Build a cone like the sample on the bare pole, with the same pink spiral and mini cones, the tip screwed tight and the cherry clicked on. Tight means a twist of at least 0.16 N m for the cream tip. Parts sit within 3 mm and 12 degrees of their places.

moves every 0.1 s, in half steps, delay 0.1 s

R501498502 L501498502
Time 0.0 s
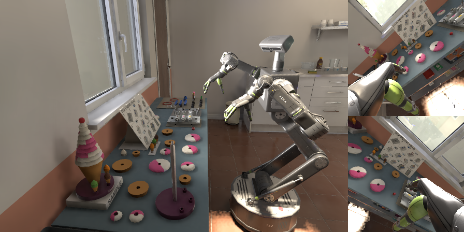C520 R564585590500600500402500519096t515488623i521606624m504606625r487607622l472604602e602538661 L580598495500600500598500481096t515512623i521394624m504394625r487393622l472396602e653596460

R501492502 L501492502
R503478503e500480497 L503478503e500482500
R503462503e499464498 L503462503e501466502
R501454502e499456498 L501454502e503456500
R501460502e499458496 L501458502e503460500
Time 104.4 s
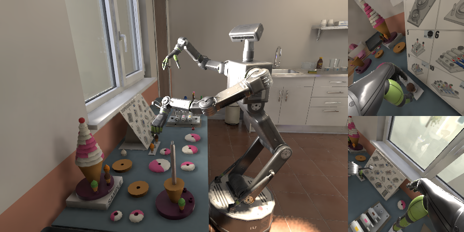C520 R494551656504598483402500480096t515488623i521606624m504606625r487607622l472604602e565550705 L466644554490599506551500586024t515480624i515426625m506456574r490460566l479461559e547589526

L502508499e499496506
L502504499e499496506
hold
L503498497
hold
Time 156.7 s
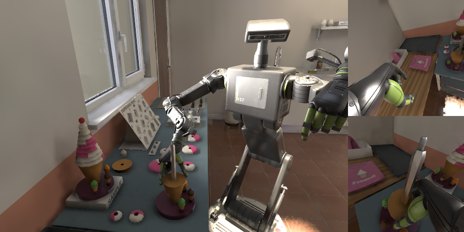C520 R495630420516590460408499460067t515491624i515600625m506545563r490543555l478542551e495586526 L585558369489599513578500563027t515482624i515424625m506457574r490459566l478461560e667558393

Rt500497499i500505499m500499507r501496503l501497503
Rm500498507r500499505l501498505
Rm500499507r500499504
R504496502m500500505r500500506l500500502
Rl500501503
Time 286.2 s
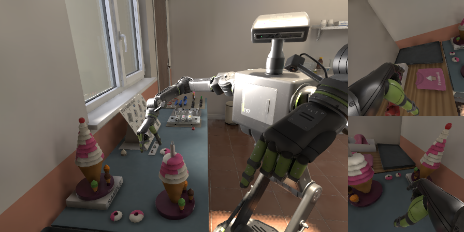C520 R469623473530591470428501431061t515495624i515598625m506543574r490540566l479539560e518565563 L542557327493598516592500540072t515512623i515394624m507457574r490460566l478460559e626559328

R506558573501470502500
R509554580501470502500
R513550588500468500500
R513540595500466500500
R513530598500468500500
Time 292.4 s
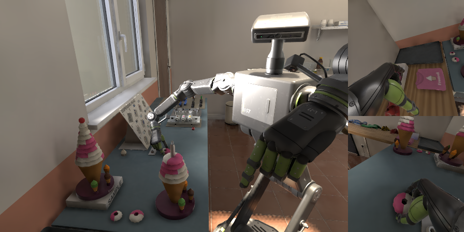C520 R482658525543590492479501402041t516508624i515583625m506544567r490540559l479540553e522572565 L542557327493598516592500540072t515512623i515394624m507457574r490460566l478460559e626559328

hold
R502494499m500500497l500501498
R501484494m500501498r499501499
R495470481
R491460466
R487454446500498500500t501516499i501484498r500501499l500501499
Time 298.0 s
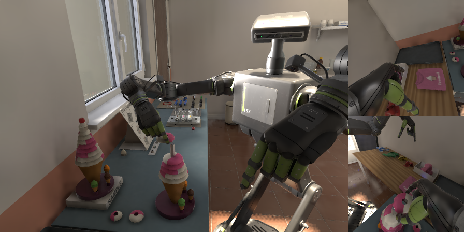C520 R491581416542590510522501402041t516508624i515583625m506545562r490543556l478542550e490561501 L542557327493598516592500540072t515512623i515394624m507457574r490460566l478460559e626559328

R522512518502498499500
R512514511
R505518506
R501518504e500502503
R500520503
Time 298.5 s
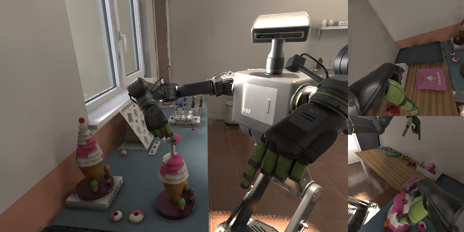C520 R495585419542590511523501403041t515508624i515583625m506545562r490543556l478542550e491563505 L542557327493598516592500540072t515512623i515394624m507457574r490460566l478460559e626559328

R500518503
R503522503
R503526503
R500534503
R500540503
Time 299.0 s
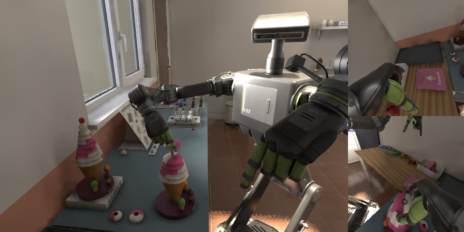C520 R495591419542590511523501403041t515508624i515583625m506545562r490543556l478542550e491566506 L542557327493598516592500540072t515512623i515394624m507457574r490460566l478460559e626559328

R500538503
R500528503
R500518503
R500510503498502501500
hold
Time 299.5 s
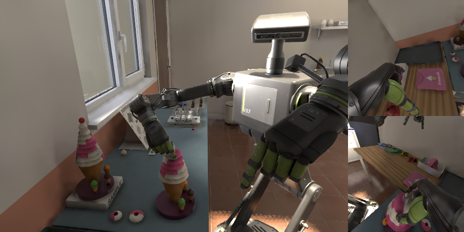C520 R495600419542590511523501403041t516508624i515583625m506545562r490543556l478542550e492570506 L542557327493598516592500540072t515512623i515394624m507457574r490460566l478460559e626559328

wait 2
R500500503t500509500i501491500
R500502503t500501500i500499500
Rt500498500i500502500
Rt500496500i500504500
Rt499492500i500509500m500499502r500499502l500499501
Ri500508500m500499506r500500504l500499503
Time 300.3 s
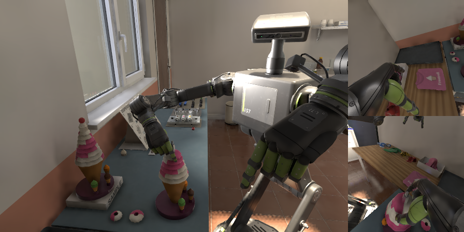C520 R495601419542590510522501402045t516505624i515586626m506545562r490543556l478542550e492571507 L542557327493598516592500540072t515512623i515394624m507457574r490460566l478460559e626559328

Rt499497500m500500507r500499503l501498506
R500490503i500501500m500500506r500498506l500499504
R493480501m500500506r500498505
R480468498t500501500r500499505l500500502
R469462497500504500500m500500503r500500502
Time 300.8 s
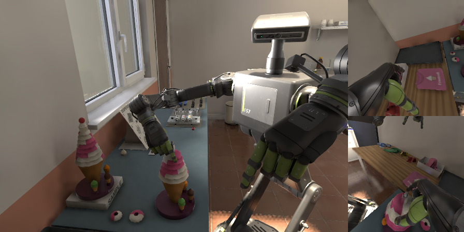C520 R494599419542590510522501402054t515500624i515594626m506544571r490540563l478540556e492570506 L542557327493598516592500540072t515512623i515394624m507457574r490460566l478460559e626559328

R463468496500510500500r500500502
R460484499500514500500l501500502
R453504502500520500500
R446522503500528500500e499502506
R441542504500534500500l500499501e501508514
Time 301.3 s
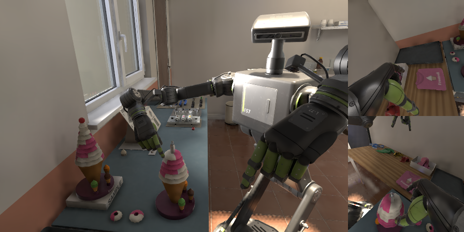C520 R482595418543590505508501400053t515500624i515593626m506544574r490540566l479540559e491567504 L542557327493598516592500540072t515512623i515394624m507457574r490460566l478460559e626559328

R443556506498536501500
R448564506498538501500
R452566508500538500500
R454568507500538500500
R457570504498538501500
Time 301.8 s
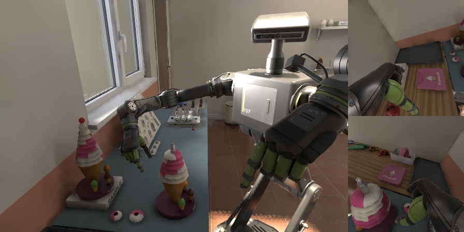C520 R468610418543590491478501403053t515500624i515593626m506544574r490540566l479539560e492572509 L542557327493598516592500540072t515512623i515394624m507457574r490460566l478460559e626559328

R458572503498538501500
R462572500500538500500
R468568495500536500500e506520495
R475562492498532501500
R483552488500526503500
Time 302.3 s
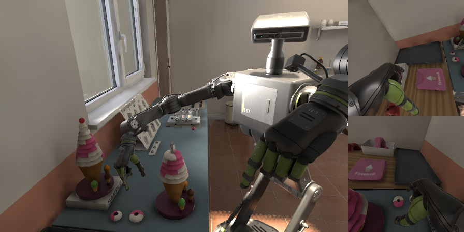C520 R457630417537590477445501416053t515500624i515593626m506544574r490540566l479539560e495580510 L542557327493598516592500540072t515512623i515394624m507457574r490460566l478460559e626559328

R491546486501518502500
R498532488500510500500
R501520494
R502508496498502501500
R502502499
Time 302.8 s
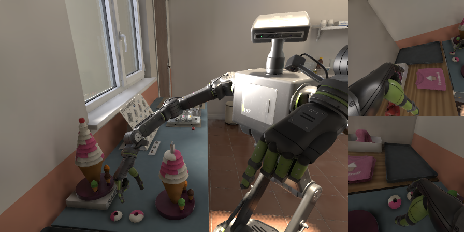C520 R454642414533590472433501425053t515500624i515593626m506544574r490540566l479539560e496584507 L542557327493598516592500540072t515512623i515394624m507457574r490460566l478460559e626558328

hold
hold
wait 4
R503502497t500504500i500496500
R506508492
R512516483t500501500i500501500
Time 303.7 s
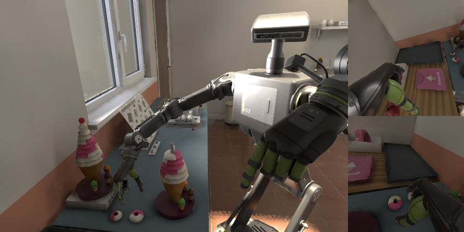C520 R455643412532590472433501426049t515503624i515590626m506544574r490540566l479539560e497585506 L542557327493598516592500540072t515512623i515394624m507457574r490460566l478460559e626558328

R514524476t500505500i500496500m500500499r500500499l500500499
R516532472t499500500i500501500m500500501r499500500l501500500
R514538473t500505500i500495500m500500499r500500499l500500499
R510540481t500499500i500500499m500500501r500500501l500500501
R505538491
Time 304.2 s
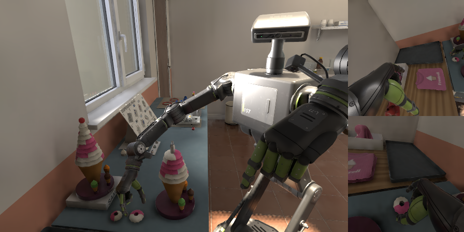C520 R458651405533590472433501426045t515506625i515588626m506544574r490540566l479539559e498589499 L542557327493598516592500540072t515512623i515394624m507457574r490460566l478460559e626558328

R502530499i500501500
R501520502
R501516504r500500499
R503512503
hold
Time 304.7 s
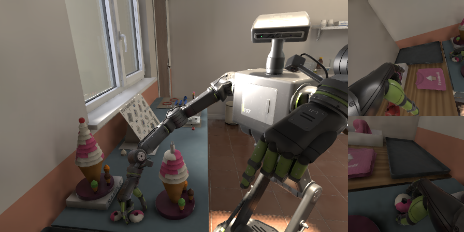C520 R458658405532590471433500426047t516504624i515589625m506544575r490540566l478539560e501593495 L542557327493598516592500540072t515512623i515394624m507457574r490460566l478460559e626558328

hold
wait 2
R503502503500500500500t499505500i500495500
R503500503
Ri500495500
Rt499504500i500495500
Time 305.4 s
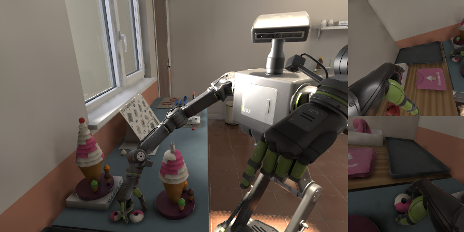C520 R458659405533590472433501426042t516507624i515584625m506544575r490540566l478539560e501593494 L542557327493598516592500540072t515512623i515394624m507457574r490460566l478460559e626559328

Rt499504500i500495500
Rt499504500i500495500
Rt499504500i500495500
Rt499505500i500495500
Ri500495500
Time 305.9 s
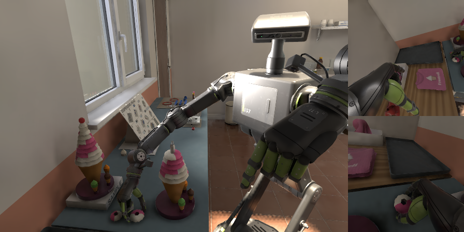C520 R458658405533590472433501426036t516510624i515577626m506544575r490540566l478539560e501593494 L542557327493598516592500540072t515512623i515394624m507457574r490460566l478460559e626558328

R503500503t499501500i500499500
Rt499507500i500494499m500500498r500500499l501500499
Rt500512499i501488498m500500497r500500497l501500497
Rt500516499i501486498m500500497
Rm500500497r500500497l501500497
Rt500517498i502485497m500500497r500500497l501500497
Rm500500497
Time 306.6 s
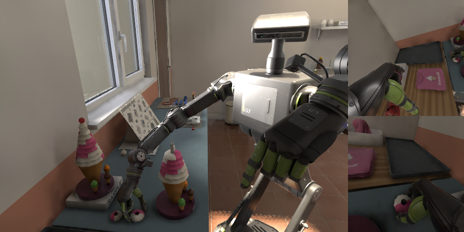C520 R458658405533590472433501426034t516511625i515576625m506544571r490540563l479539557e501593494 L542557327493598516592500540072t515512623i515394624m507457574r490460566l478460559e626558328

Rm500500497r500500497l500500498
R501498502i501486498m500500497l500500498
R501492502m500500497r500501497l500501498
R503482503
R498464507i502485497m500500497l500501498e486478514
R493448511
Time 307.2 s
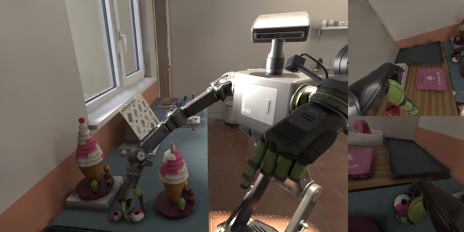C520 R458657405533590472433501426034t516511624i515576625m506544566r490540558l479540553e501592495 L542557327493598516592500540072t515512623i515394624m507457574r490460566l478460559e626559328

R488430517500502500500m500501498r499501499l500501499
R485416523
R486406527500504500500
R490404532500504500500r500502499l500501499
R501404536500504500500
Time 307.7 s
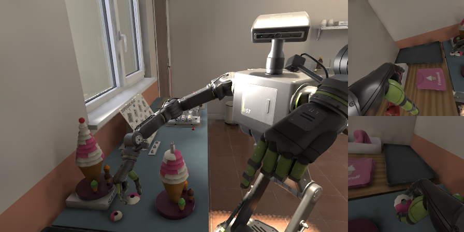C520 R454638409531590471431501427034t516511624i516576625m506545563r490541557l478541551e495582504 L542557327493598516592500540072t515512623i515394624m507457574r490460566l478460559e626559328

R514402535500504500500e488452549
R528406534499504498500e492452550
R538410534500504497500
R548412530502504499500
R554416528500504500500
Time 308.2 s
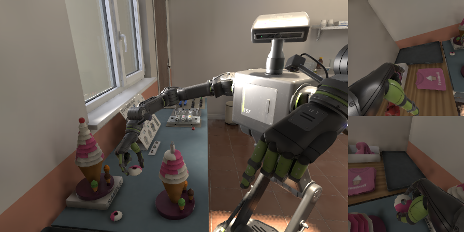C520 R460610419530590470428501431034t516511624i516576625m506545563r490543556l478542550e493568522 L542557327493598516592500540072t515512623i515394624m507457574r490460566l478460559e626559328

R559418524
R562420522500502497500
R564424518502504499500
R563430513500504500500
R554444510e502472512
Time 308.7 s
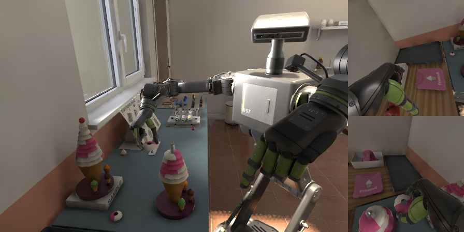C520 R476589424528591468425500434034t516511624i516576625m506545563r490543556l478542550e495559530 L542557327493598516592500540072t515512623i515394624m507457574r490460566l478460559e626559328

R545456507
R532470505500500497500
R520484502
R510492502
R504494502t502515499
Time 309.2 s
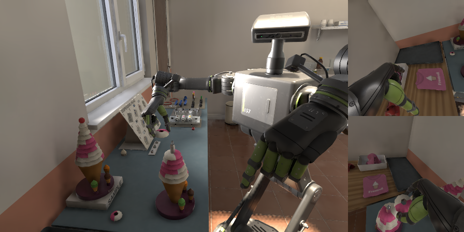C520 R485580425528590468424501435034t516511624i516576625m506545563r490543556l478542550e495556531 L542557327493598516592500540072t515512623i515394624m507457574r490460566l478460559e626559328

hold
hold
hold
hold
R503498503
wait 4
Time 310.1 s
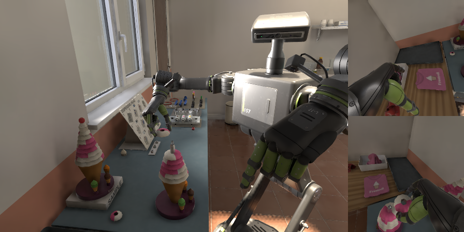C520 R485580425529590468424501435035t517511625i516576625m506545563r490543556l478542550e495556531 L542557327493598516592500540072t515512623i515394624m507457574r490460566l478460559e626559328

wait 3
R507498499
R515500496
R525502490501498502500
R534506485
R533508483
R528510487
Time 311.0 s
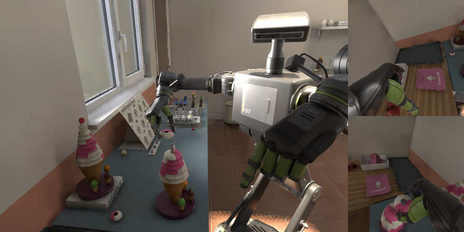C520 R491581422528591468425501434035t517511625i516576625m506545563r490543556l478542550e494556527 L542557327493598516592500540072t515512623i515394624m507457574r490460566l478460559e626559328

R518512493
R510516500
R504520502
R500520503t500516498
R500520503
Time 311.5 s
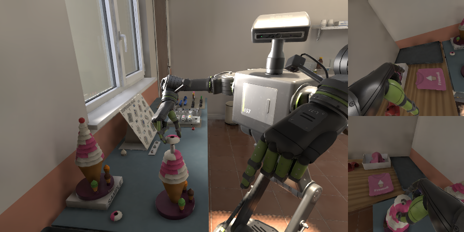C520 R494586420528591469425501434035t517511625i516576625m506545563r490543556l478542550e494558527 L542557327493598516592500540072t515512623i515394624m507457574r490460566l478460559e626559328

R500520503
R500524503
R503526503
R501528504
R500524503e501504502
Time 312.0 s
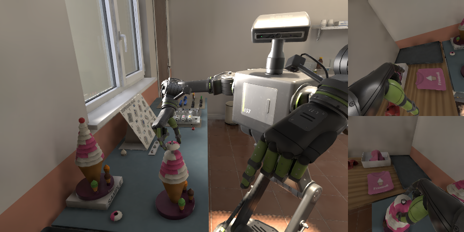C520 R494593420528591469425501434034t516511624i516576625m506545563r490543556l478542550e494562527 L542557327493598516592500540072t515512623i515394624m507457574r490460566l478460559e626559328

R500518503
R500510503
hold
hold
R500502503t500514499i500488498
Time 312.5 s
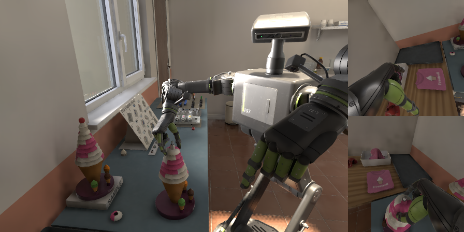C520 R494596420529591468425501434035t516511624i516576625m506545563r490543556l478542550e494562528 L542557327493598516592500540072t515512623i515394624m507457574r490460566l478460559e626559328

Rt500506500i500495500
Rt500499500i500501500
Rt500497500i501503500
Rt500496500i501505500
Rt499493500i500511500m500499504r500498503l500499503
Ri499509500m500498507r500497504
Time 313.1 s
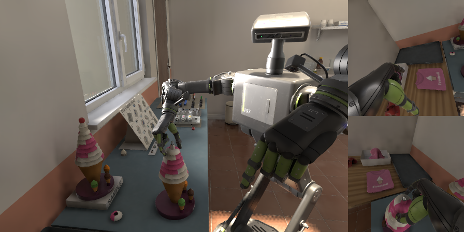C520 R494597420529591469425501434041t517507625i516581625m506545563r490543556l478542551e494563528 L542557327493598516592500540072t515512623i515394624m507457574r490460566l478460559e626559328

R499490506t499499500m500498507r500500505l501498506
R495482509t499502500m500500506r500499504l501499503
R483478517m500501504r500500502
R472478523m500501503r500500502l500500502
R458488527498502501500r500500502
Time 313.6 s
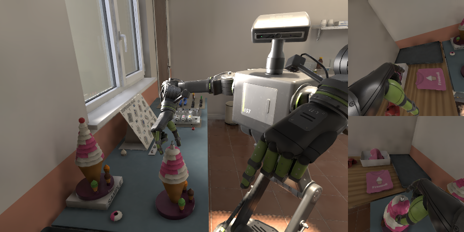C520 R492594421528591469425501434046t515505625i515588625m506543572r490541562l479540556e495561529 L542557327493598516592500540072t515512623i515394624m507457574r490460566l478460559e626559328

R443502528498504501500m500500501r500500502
R430524529500516500500r500500502l500500502
R422544525500528500500r500500502
R423560514499534498500
R429568501499536498500
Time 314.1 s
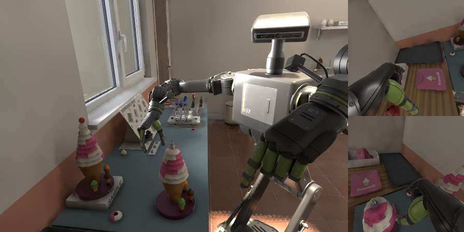C520 R473600429523591464416501446046t515505625i515588625m506543574r490541565l478540559e497564534 L542557327493598516592500540072t515512623i515394624m507457574r490460566l478460559e626559328

R435576486500536500500
R440580474501536502500e489536449
R443580469498536501500e490538441
R444578466498538501500e494542435
R445578468500536500500
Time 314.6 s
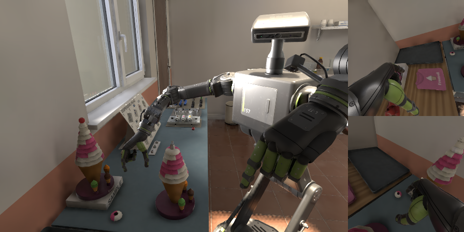C520 R456619424512590459404501474046t515505625i515588625m506543574r490541566l478540559e495572524 L542557327493598516592500540072t515512623i515394624m507457574r490460566l478460559e626559328

R449574469500534500500
R459566472498528501500
R470554476500522503500
R482534484500512503500
R492518491
